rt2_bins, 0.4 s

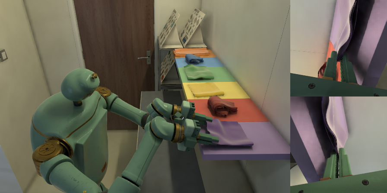R 665 -102 1251, 95 18 -25, 24 5 97, 4. L 648 12 1254, 97 11 -24, -23 -3 -97, 9. Base. Camera 574 -725 1767, -21 85 -49, 97 23 -3

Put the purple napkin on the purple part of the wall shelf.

0 129 129 132 130 127 128 167 129 128 133 128 128 128 166 128 128 128
